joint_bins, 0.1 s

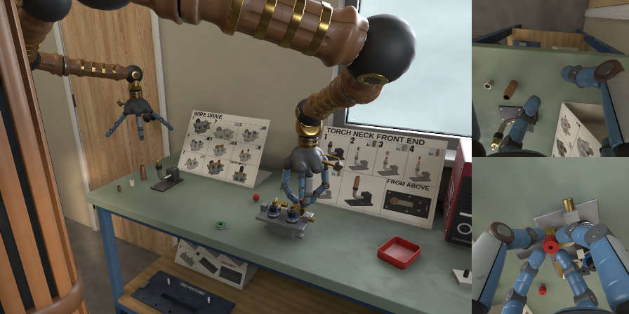R joints 42 76 -117 96 71 -66 -79, 640 -196 115, 0 0 -100, -76 65 0, 29, tips 0 -24 178, 24 0 179, 0 24 179, -24 0 179. L joints 101 70 -106 101 67 -79 -103, 451 655 168, 0 0 -100, 32 95 0, 50, tips 0 35 179, 146 0 157, 0 -35 179, -146 0 158. Torso joints 581. Base. Camera -91 -793 606, 57 74 -35, 79 -61 -1

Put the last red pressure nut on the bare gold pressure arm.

127 130 125 127 130 132 99 31 128 131 128 124 128 128 127 125 128 131 128 128 128 127 127 127 127 129 128 65 128 128 128 128 128 128 128 128 128 128 128 128 130 128 128 128
